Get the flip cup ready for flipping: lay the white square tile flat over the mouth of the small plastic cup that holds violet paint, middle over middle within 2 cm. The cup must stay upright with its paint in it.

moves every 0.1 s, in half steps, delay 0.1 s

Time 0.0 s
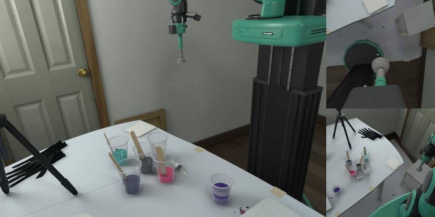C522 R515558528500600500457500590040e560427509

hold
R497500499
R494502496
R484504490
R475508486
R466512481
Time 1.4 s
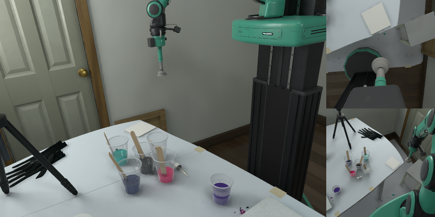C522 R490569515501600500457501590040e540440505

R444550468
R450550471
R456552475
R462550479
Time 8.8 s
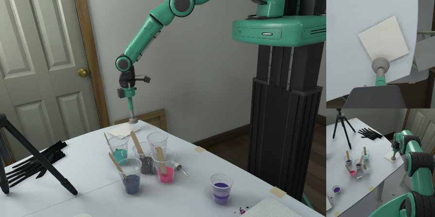C522 R455616499500600500457500590040e516496497

hold
hold
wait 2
R502496499
hold
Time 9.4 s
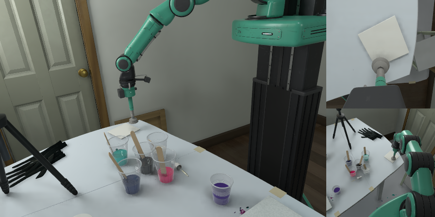C522 R455616499500600500457500590040e516496497

hold
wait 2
Re498502501
hold
hold
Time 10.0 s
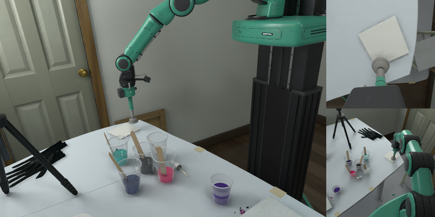C522 R455616499500600500457500590040e516496497

R501498502
hold
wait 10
R498494501
R496490500
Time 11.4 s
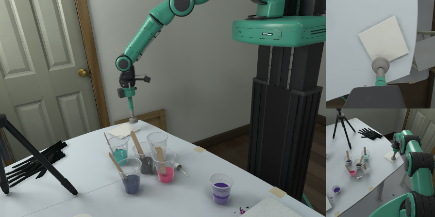C522 R455616499500600500457500590040e516496497

R490482498
R487474496
R482464496
R480460496
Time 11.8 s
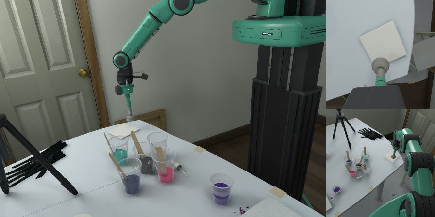C522 R452611498500600500457500590040e516495497

R479460497
R478462496
R480466496
R483470497
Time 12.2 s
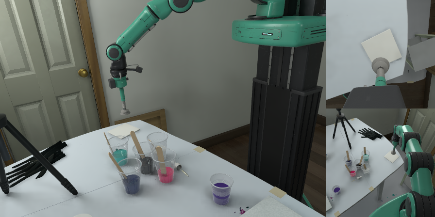C522 R447603497500600500457500590040e515493496

R488476499
R494484501e495494498
R498492501
hold
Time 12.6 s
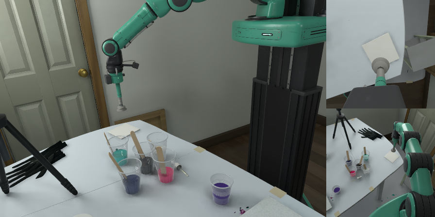C522 R445599497500600500457500590040e514492496

hold
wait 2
R503506501
R503522501e500526500
R500538500e500542500
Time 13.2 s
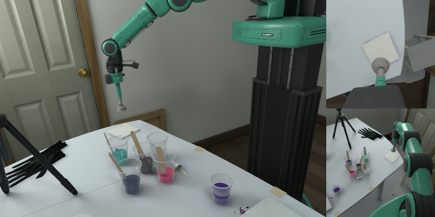C522 R445599497500600500457500590040e514492496

R503550501e500552500
R503548501e500552500
R501542502e500546500
R500540500e500544500
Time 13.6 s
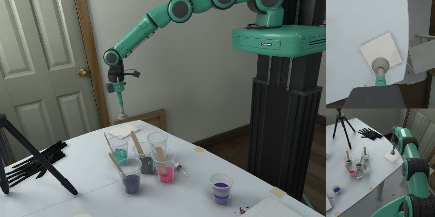C522 R445610497501600500457500590040e514502496

R503542501e500544500
R500538500e500542500
R500530500e497532499
R503516501
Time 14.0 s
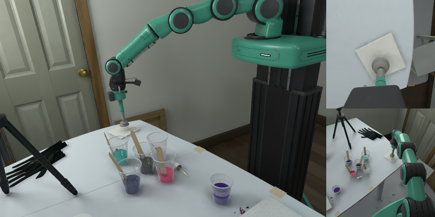C522 R444619497500600500457500590040e514512496

hold
hold
hold
hold
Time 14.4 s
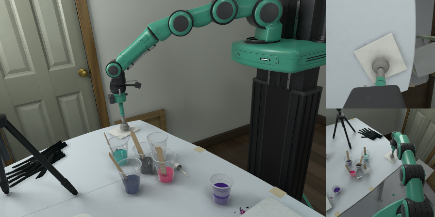C522 R445621497500600500457500590040e514513496

R502500499
R502502499
R503506501
R501512502
